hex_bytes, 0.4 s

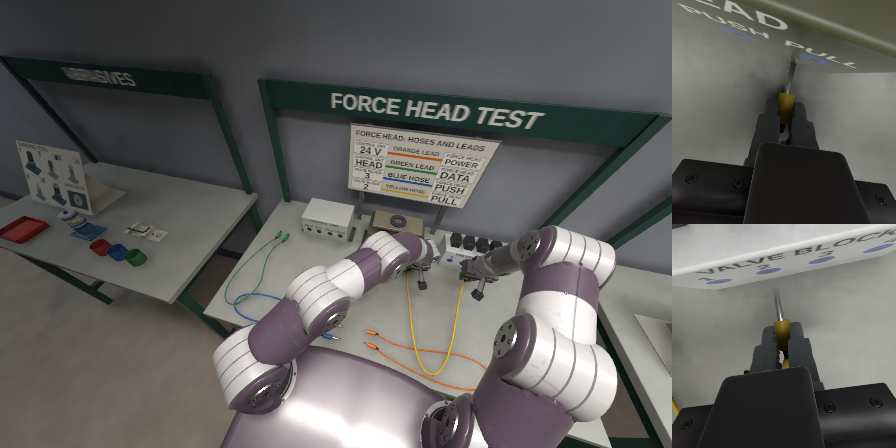R 468 725 412, 9 94 32, 96 1 -29, 14. L 285 767 478, 5 94 34, 99 1 -16, 14. Base. Camera 1635, 0 73 68, 100 0 0

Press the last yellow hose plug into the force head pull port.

800800800800800800FFF80F7FD69F7CB87E89DFFF800800800
